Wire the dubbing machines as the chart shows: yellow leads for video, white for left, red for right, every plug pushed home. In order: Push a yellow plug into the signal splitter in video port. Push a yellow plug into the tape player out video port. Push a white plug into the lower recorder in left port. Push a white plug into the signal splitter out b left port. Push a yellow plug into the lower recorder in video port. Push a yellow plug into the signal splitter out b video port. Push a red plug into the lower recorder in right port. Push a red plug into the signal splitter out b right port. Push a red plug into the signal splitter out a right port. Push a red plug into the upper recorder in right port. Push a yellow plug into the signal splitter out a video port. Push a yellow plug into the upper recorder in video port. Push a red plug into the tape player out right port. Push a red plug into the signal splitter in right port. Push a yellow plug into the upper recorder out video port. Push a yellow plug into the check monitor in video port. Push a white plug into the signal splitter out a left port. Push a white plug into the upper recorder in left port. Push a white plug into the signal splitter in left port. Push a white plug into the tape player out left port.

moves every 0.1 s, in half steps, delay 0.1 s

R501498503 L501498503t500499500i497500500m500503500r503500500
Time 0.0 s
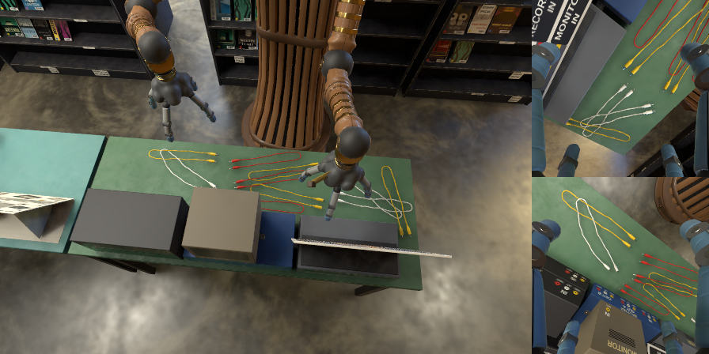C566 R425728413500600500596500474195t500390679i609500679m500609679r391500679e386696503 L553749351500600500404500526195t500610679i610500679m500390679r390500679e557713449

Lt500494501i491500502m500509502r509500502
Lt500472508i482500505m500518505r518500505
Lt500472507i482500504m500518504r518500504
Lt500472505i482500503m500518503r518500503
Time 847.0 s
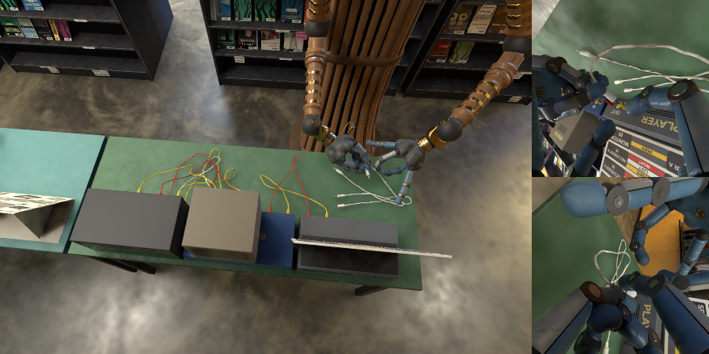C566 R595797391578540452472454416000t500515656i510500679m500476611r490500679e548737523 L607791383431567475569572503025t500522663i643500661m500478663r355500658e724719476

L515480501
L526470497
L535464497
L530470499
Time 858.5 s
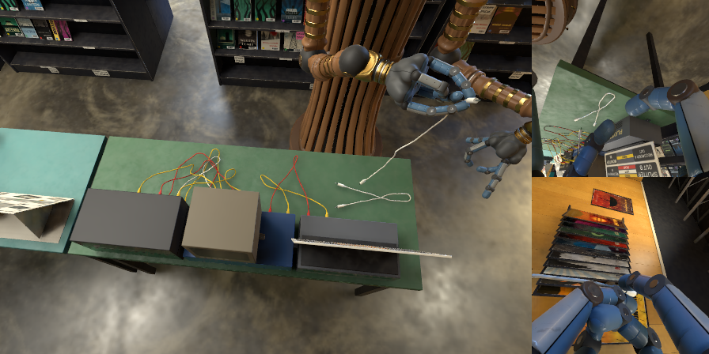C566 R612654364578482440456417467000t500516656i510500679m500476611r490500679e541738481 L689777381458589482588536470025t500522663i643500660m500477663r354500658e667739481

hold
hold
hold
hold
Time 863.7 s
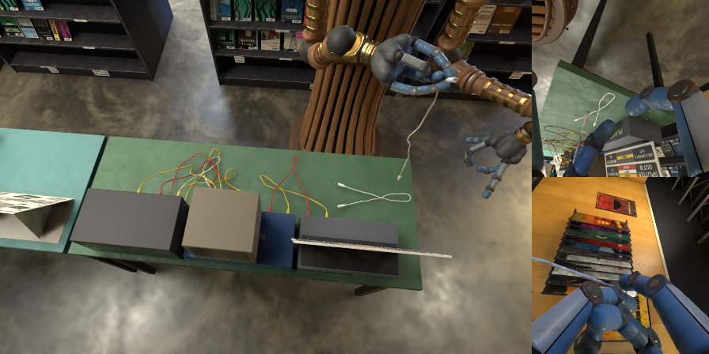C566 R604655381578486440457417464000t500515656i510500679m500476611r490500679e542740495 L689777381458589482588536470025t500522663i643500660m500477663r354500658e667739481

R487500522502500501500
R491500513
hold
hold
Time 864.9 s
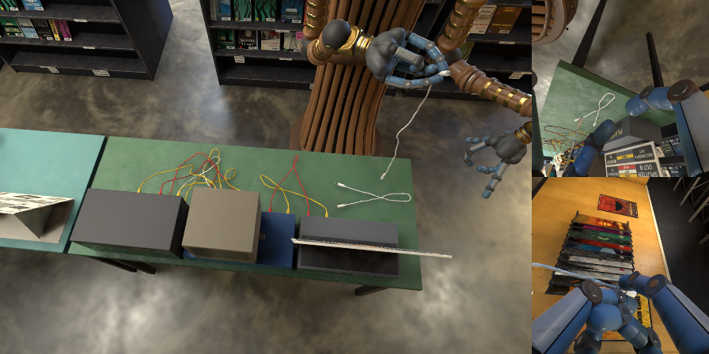C566 R602655385579487440458417463000t500516656i510500679m500476611r490500679e543740499 L689777381458589482588536470025t500522663i643500660m500477663r354500658e667739481

hold
hold
hold
hold
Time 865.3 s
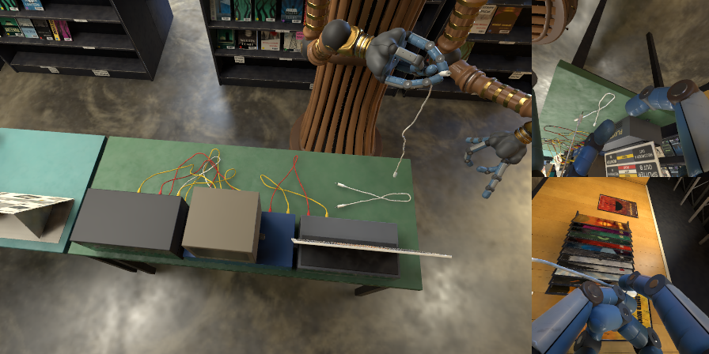C566 R602655385579487440458417463000t500515656i510500679m500476611r490500679e543740499 L689777381458589482588536470025t500522663i643500660m500477663r354500658e667739481

hold
hold
hold
hold
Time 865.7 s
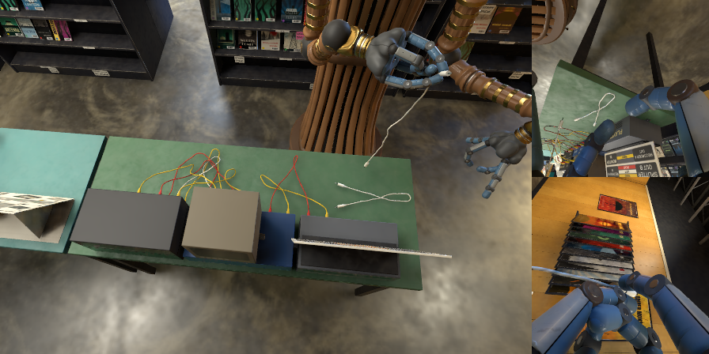C566 R602655385579487440458417463000t500516656i510500679m500476611r490500679e543740499 L689777381458589482588536470025t500522663i643500660m500477663r354500658e667739481

hold
hold
hold
hold
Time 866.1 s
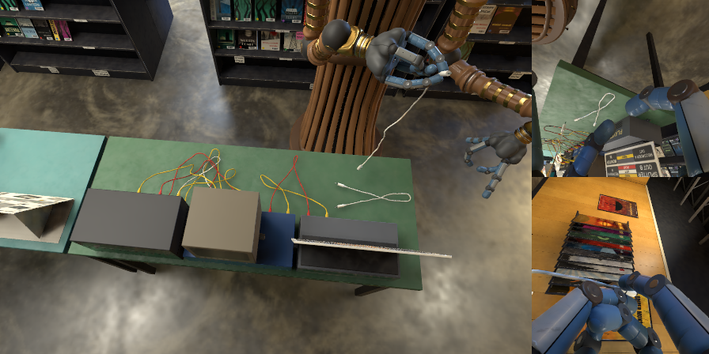C566 R602655385579487440458417463000t500516655i510500679m500476611r490500679e543740499 L689777381458589482588536470025t500522663i643500660m500477663r354500658e667739481

hold
hold
hold
hold
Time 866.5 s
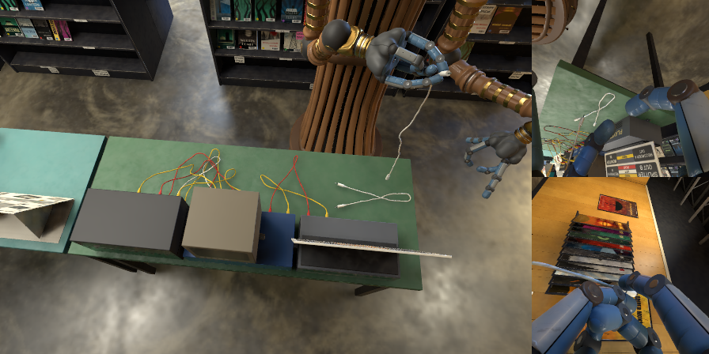C566 R602655385579487440458417463000t500515656i510500679m500476611r490500679e543740499 L689777381458589482588536470025t500522663i643500660m500477663r354500658e667739481

hold
hold
hold
hold
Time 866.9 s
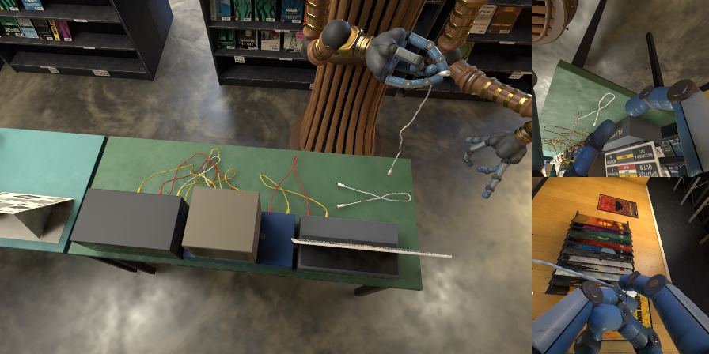C566 R602655385579487440458417463000t500516656i510500679m500476611r490500679e543740499 L689777381458589482588536470025t500522663i643500660m500477663r354500658e667739481

hold
hold
hold
hold
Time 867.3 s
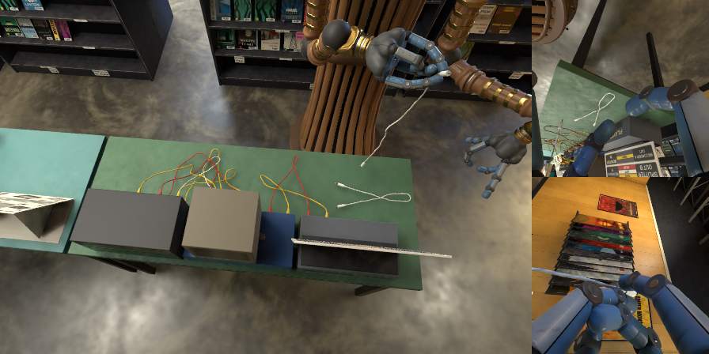C566 R602655385579487440458417463000t500516655i510500679m500476611r490500679e543740499 L689777381458589482588536470025t500522663i643500660m500477663r354500658e667739481

hold
hold
hold
hold
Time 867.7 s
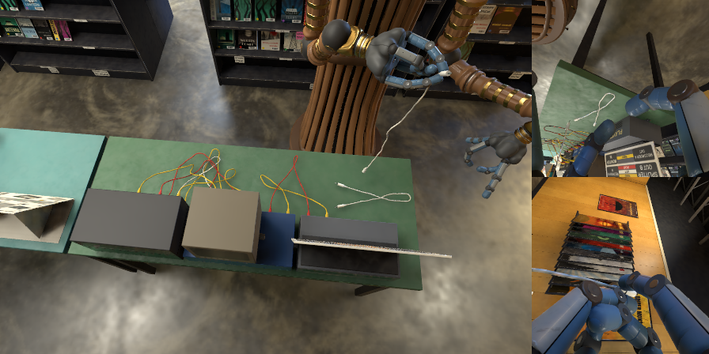C566 R602655385579487440458417463000t500516656i510500679m500476611r490500679e543740499 L689777381458589482588536470025t500522663i643500660m500477663r354500658e667739481

hold
hold
hold
R489506513504490502500
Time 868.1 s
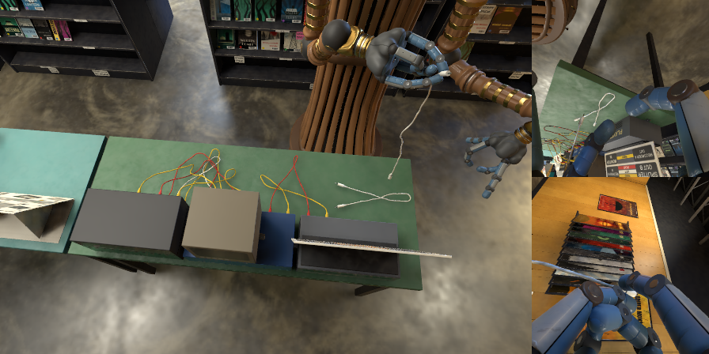C566 R602655385579487440458417463000t500515656i510500679m500476611r490500679e543740499 L689777381458589482588536470025t500522663i643500660m500477663r354500658e667739481

R480516521507482504500
R472526524511478505500
R468532524513476506500
R462544521513482506500
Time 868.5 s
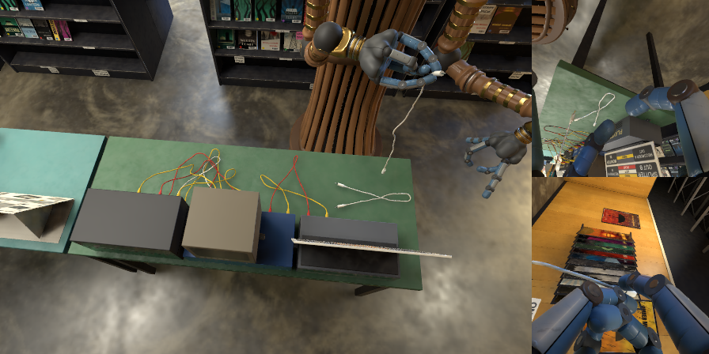C566 R599659388585492448464418454000t500516656i510500679m500476611r490500679e542740497 L689777381458589482588536470025t500522663i643500660m500477663r354500658e667739481

R459556515510492507500
R462562513510498507500
R465566512511500505500
R468568511509500504500
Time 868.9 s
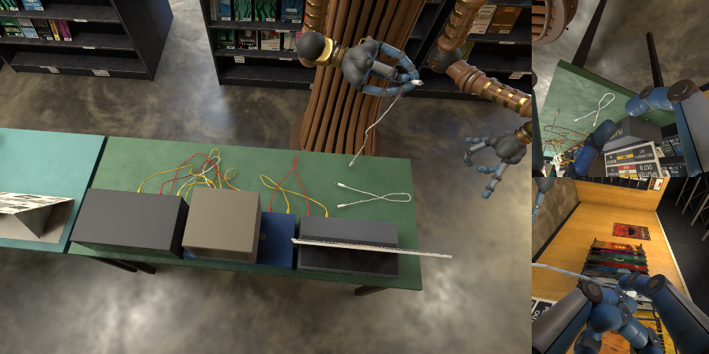C566 R591671392589500454472421445000t500516655i510500679m500476611r490500679e542740501 L689777381458589482588536470025t500522663i643500660m500477663r354500658e667739481

R467566508509500504500e517500529
R468566506509500504500
R469566504509500504500
R470566507510500507500
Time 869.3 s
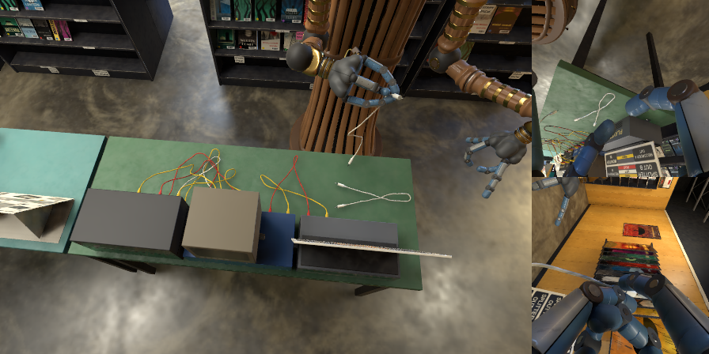C566 R584686393588505454473424440000t500515656i510500679m500476611r490500679e546740509 L689777381458589482588536470025t500522663i643500660m500477663r354500658e667740481

R469566509510500507500
R467566508509502504500
R465564507509504504500
R465564507511504505500
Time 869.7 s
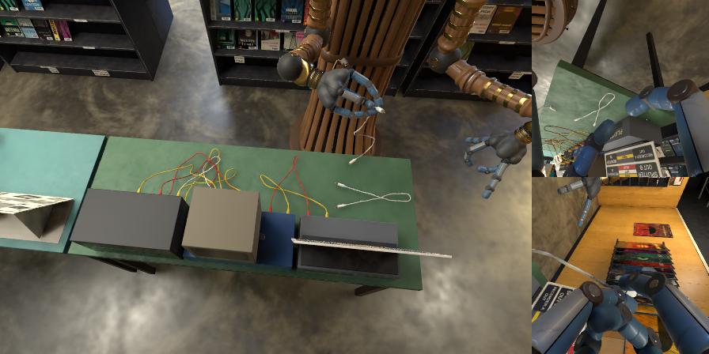C566 R577701394588512453476428436000t500516656i510500679m500476611r490500679e548739514 L689777381458589482588536470025t500522663i643500660m500477663r354500658e667740481

R466566505511504505500
R468566506509506504500
R465566507512506504500
R465564507512506504500
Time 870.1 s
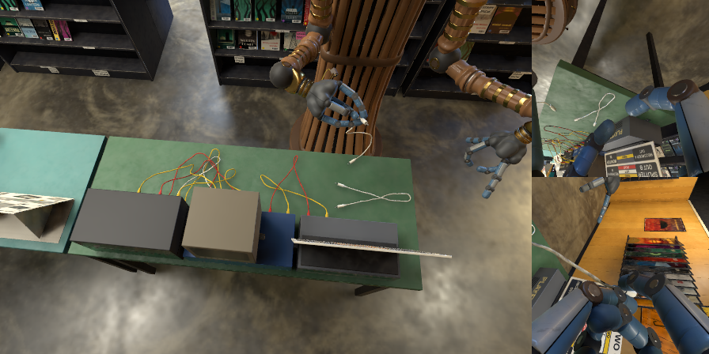C566 R570716395586518451475432431000t500516655i510500679m500476611r490500679e550738519 L689777381458589482588536470025t500522663i643500660m500477663r354500658e667740481

R466564505509506504500
R468564506509506504500
R470562507511504505500
R473554504509504504500
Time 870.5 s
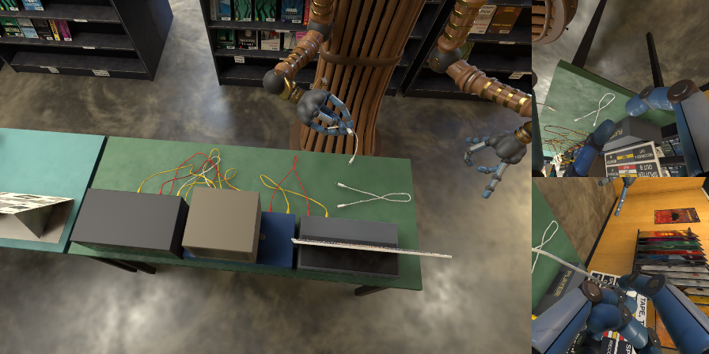C566 R562731396583523449474436428000t500516656i510500679m500476611r490500679e551738521 L689777381458589482588536470025t500522663i643500660m500477663r354500658e667740481

R479544503507504504500
R487524503
hold
R499500502
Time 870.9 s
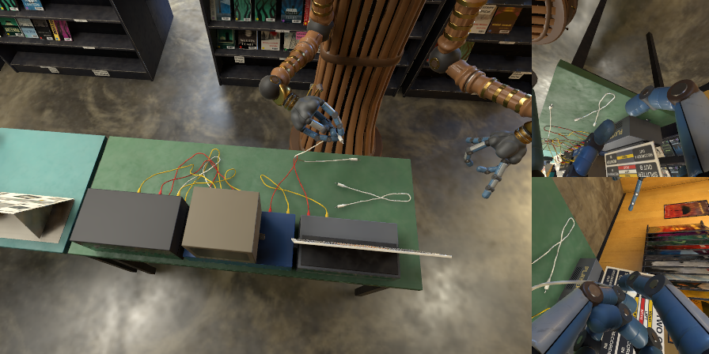C566 R558741396581528449473440425000t500515656i510500679m500476611r490500679e551738522 L689777381458589482588536470025t500522663i643500660m500477663r354500658e667740481

hold
hold
hold
hold
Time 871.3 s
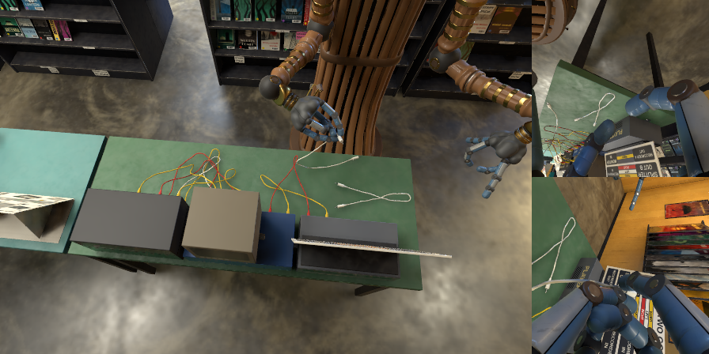C566 R558741396581528449473440425000t500516656i510500679m500476611r490500679e551738522 L689777381458589482588536470025t500522663i643500660m500477663r354500658e667740481

hold
hold
hold
hold
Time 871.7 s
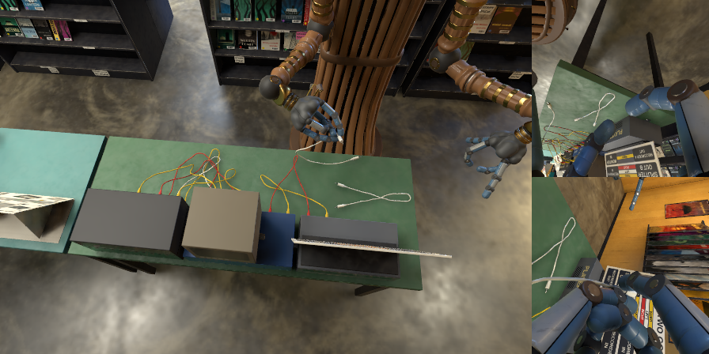C566 R558741396581528449473440425000t500516655i510500679m500476611r490500679e551738522 L689777381458589482588536470025t500522663i643500660m500477663r354500658e667740481

R496502482503506504500
R494506459504512509500
R495510444507514513500
R496512437508518515500
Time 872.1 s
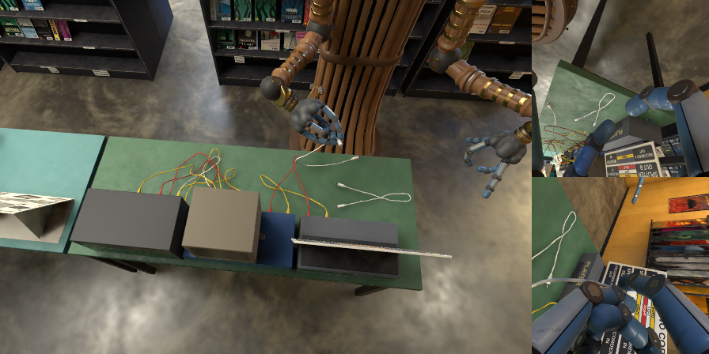C566 R557742391578532446472440425000t500515656i510500679m500476611r490500679e550738520 L689777381458589482588536470025t500522663i643500660m500477663r354500658e667740481

R495512439508518515500
R496512449507516513500
R496506471504510509500
hold
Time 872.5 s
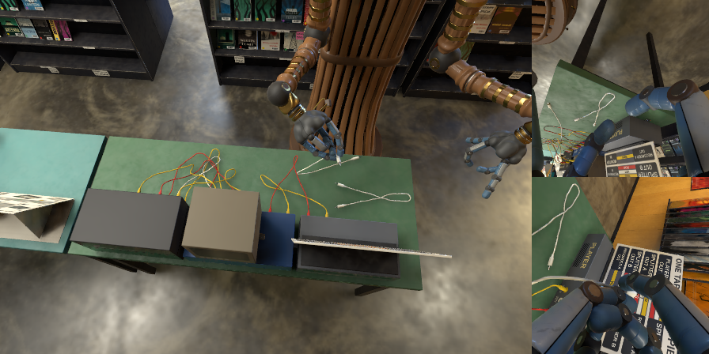C566 R556745377568542440470442425000t500516656i510500679m500476611r490500679e547739514 L689777381458589482588536470025t500522663i643500660m500477663r354500658e667740481

hold
hold
hold
B500497500
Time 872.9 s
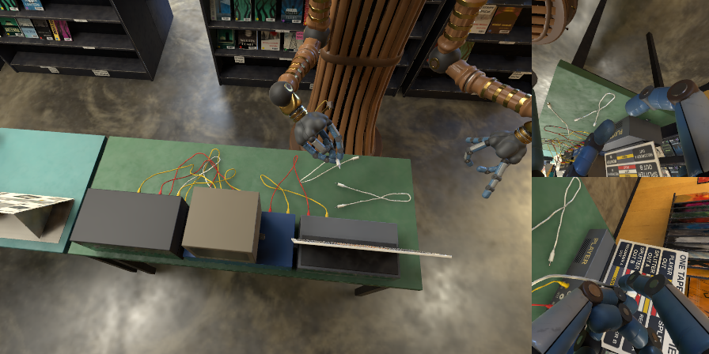C566 R556745376566544439469442425000t500516655i510500679m500476611r490500679e547739513 L689777381458589482588536470025t500522663i643500660m500477663r354500658e667740481

B500490500
B500479500
R492500503 B500468500
B500459500
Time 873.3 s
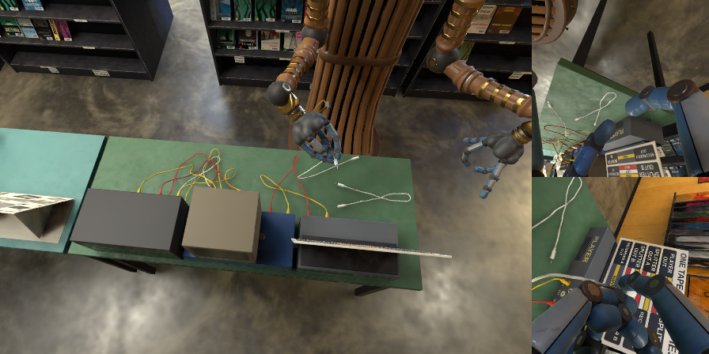C566 R552745376565545439470442425000t500516656i510500679m500476611r490500679e542739514 L686778381457588482588536470025t500522663i643500660m500477663r354500658e662740481

B500452500
B500445500
B500440500
B500437500
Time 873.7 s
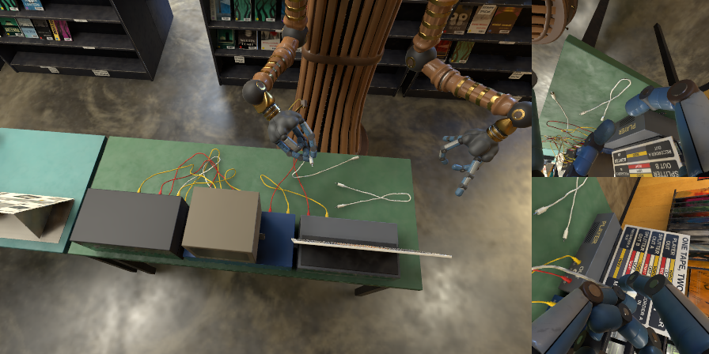C566 R530746379566544439469442425000t500515656i510500679m500476611r490500679e521739516 L664777383458589482588536470025t500522663i643500660m500477663r354500658e641740483

B500436500
B500436500
B500437500
B500441500
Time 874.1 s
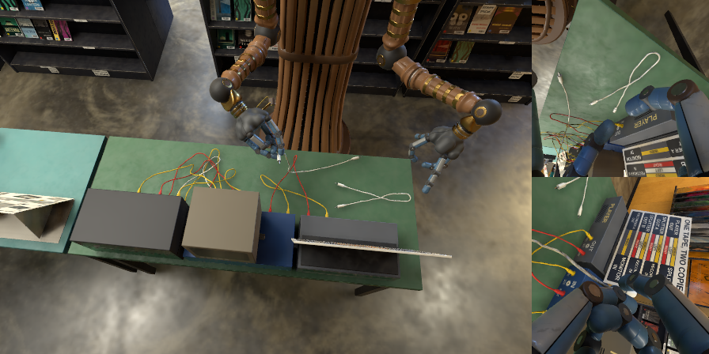C566 R502746381566544439469442425000t500516656i510500679m500476611r490500679e493739518 L636777386458589482588536470025t500522663i643500660m500477663r354500658e614740486

B500446500
B500453500
B500461500
B500471500
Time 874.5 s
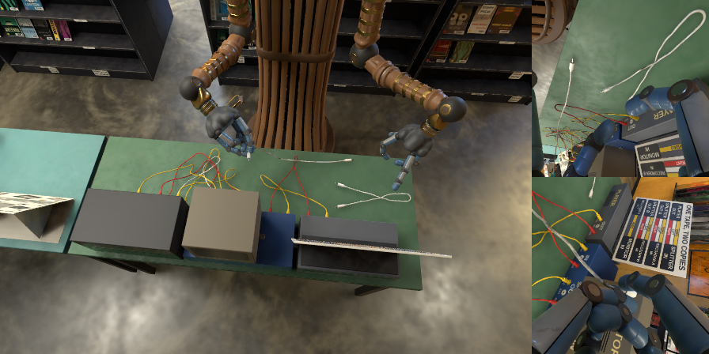C566 R478746384566544439469442425000t500516655i510500679m500476611r490500679e469739521 L611777388458589482588536470025t500522663i643500660m500477663r354500658e590740488

B500480500
B500490500
hold
hold
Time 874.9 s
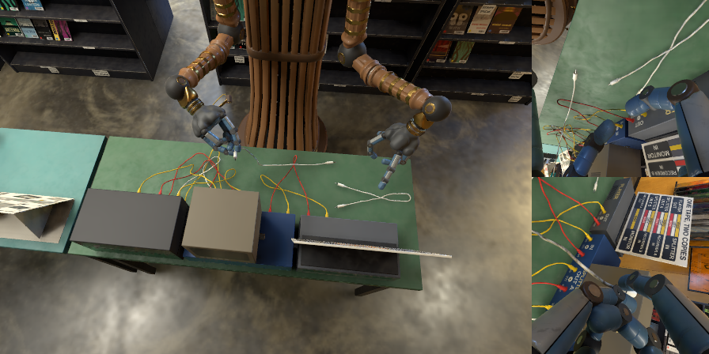C566 R468746385566544439469442425000t500515656i510500679m500476611r490500679e460739522 L602777389458589481588536470025t500522663i643500660m500477663r354500658e580740489

hold
hold
hold
hold
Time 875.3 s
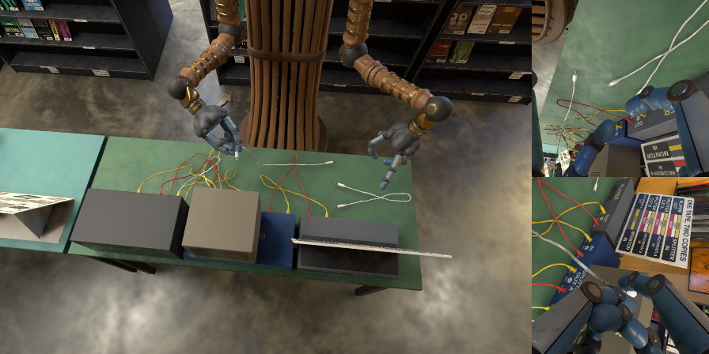C566 R469746384566544439469442425000t500516656i510500679m500476611r490500679e460739522 L603777389457589482588536470025t500522663i643500660m500477663r354500658e580740489

hold
hold
hold
hold
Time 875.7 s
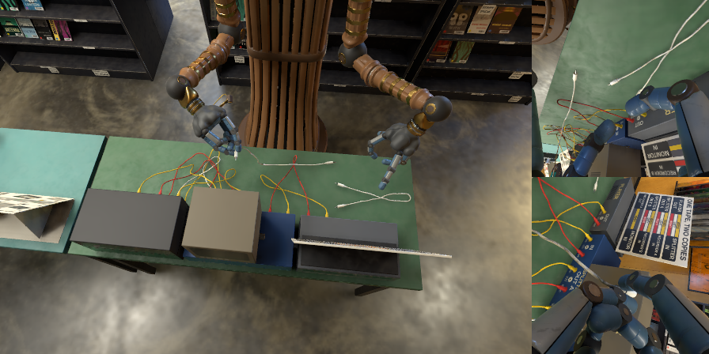C566 R469746385566544439469442425000t500516655i510500679m500476611r490500679e460739522 L602777389458589482588536470025t500522663i643500660m500477663r354500658e580740489

L495500502
L489500499502500501500
L484500496504502502500
L479502496503502504500
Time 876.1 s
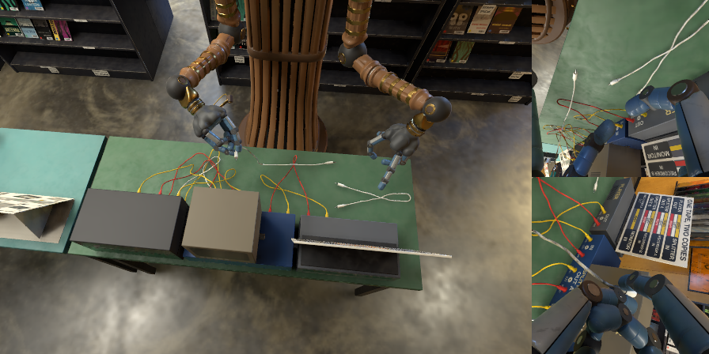C566 R469746385566544439469442425000t500516656i510500679m500476611r490500679e460739522 L601777389457589482588536470025t500522663i643500660m500477663r354500658e580740489

L473504496503502504500
L467504495504502504500
L463504493507502504500
L459506493507502504500
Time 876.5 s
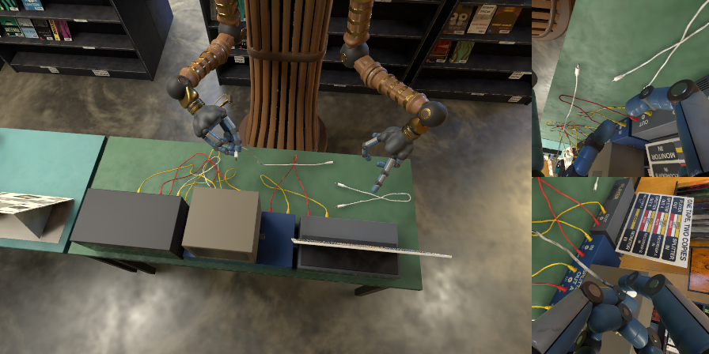C566 R469746384566544439469442425000t500515656i510500679m500476611r490500679e460739522 L596778387455588486587540470025t500522663i643500660m500477663r354500658e582739488

L453506492508504506500
L450506493508504506500e515498487
L447506494509504504500
L441506493511504505500
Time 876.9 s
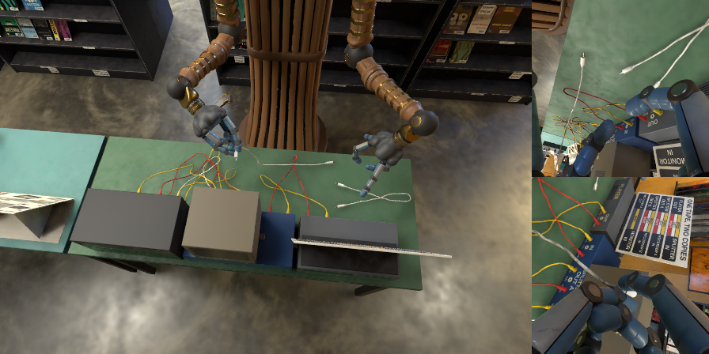C566 R469746384566544439469442425000t500516656i510500679m500476611r490500679e460739522 L586780385451587493584545470025t500522663i643500660m500477663r354500658e585739487

L440506495511504505500
L436508497513504506500e507496481
L436506499513502504500
L434506498513504504500
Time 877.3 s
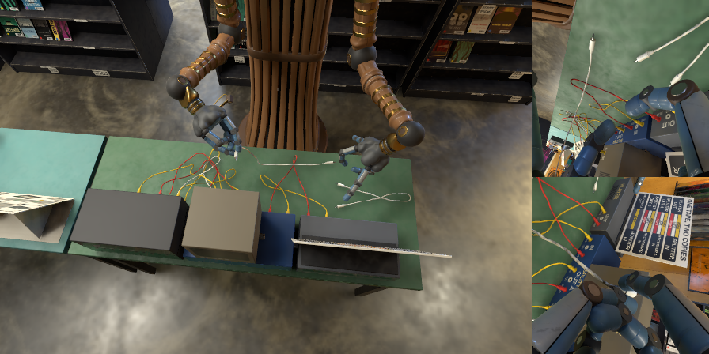C566 R469746384566544439469442425000t500516655i510500679m500476611r490500679e460739522 L572782384448585503582551472025t500522663i643500660m500477663r354500658e588738483

L435506501513504502500
L434504503513504502500
L434502507514504503500
L434502507514502503500e500494473
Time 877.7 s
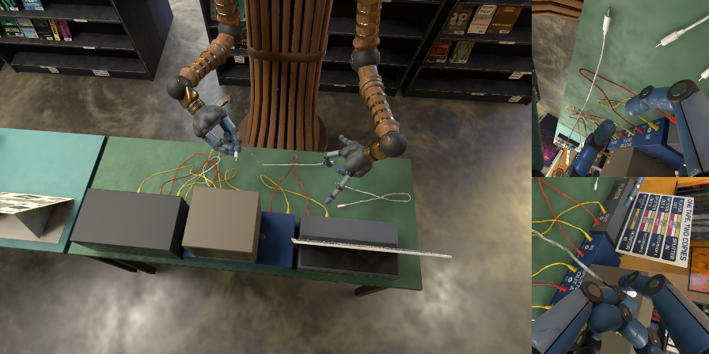C566 R469746384566544439469442425000t500515656i510500679m500476611r490500679e460739522 L558784384447584513580555476025t500522663i643500660m500477663r354500658e591737478

L436502508513502502500
L436502511513504500500
L440502513513504500500
L443500512512502499500
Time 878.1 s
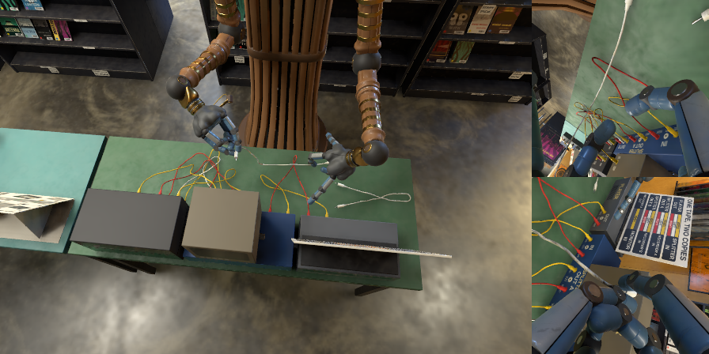C566 R469746384566544439469442425000t500516656i510500679m500476611r490500679e460739522 L543784386447581524579558480025t500522663i643500660m500477663r354500658e591736472

L446500513512502499500
L449498513512502499500e493494474
L453498513510502498500
L458498513508502497500
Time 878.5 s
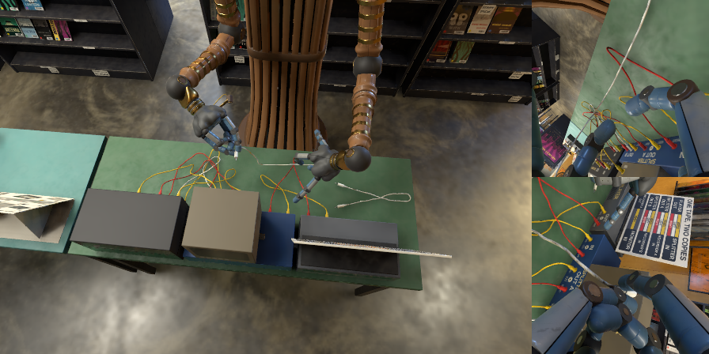C566 R469746384566544439469442425000t500516655i510500679m500476611r490500679e460739522 L531785388449579533580558484025t500522663i643500660m500477663r354500658e590734467

L463498511507502499500
L468498511507502499500
L475498510505500498500
L480498508504500500500
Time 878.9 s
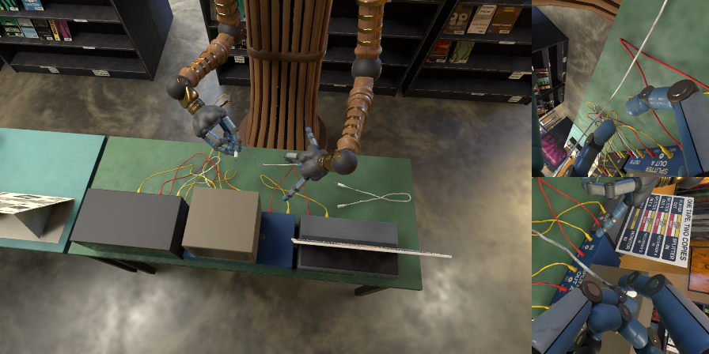C566 R469746384566544439469442425000t500516656i510500679m500476611r490500679e460739522 L523785391451578539581558486025t500522663i643500660m500477663r354500658e589733463

L485498508
L491498504502500501500
hold
L499500502
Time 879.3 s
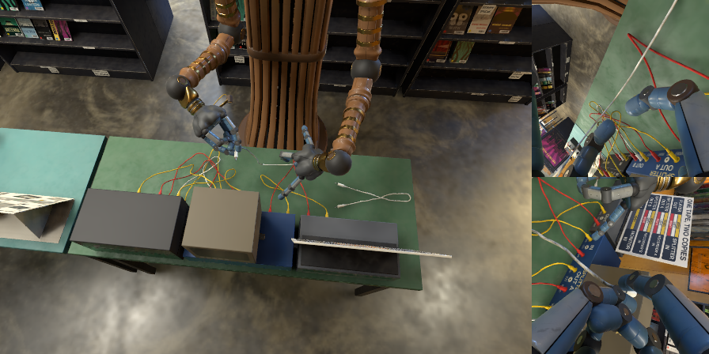C566 R469746385566544439469442425000t500515656i510500679m500476611r490500679e460739522 L519784392451577542581558488025t500522663i643500660m500477663r354500658e588733461

hold
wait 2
L501498503
hold
L501498503
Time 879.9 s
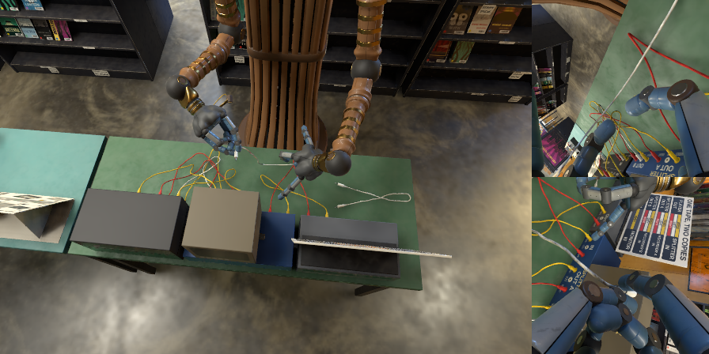C566 R469746384566544439469442425000t500516655i510500679m500476611r490500679e460739522 L519784392451577542581558488025t500522663i643500660m500477663r354500658e588733461

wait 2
R501512503503502508500 L498500499
R504526502504506518500 L495502497
R509538500505508525500 L492504498
R512546499506510528500 L492504498
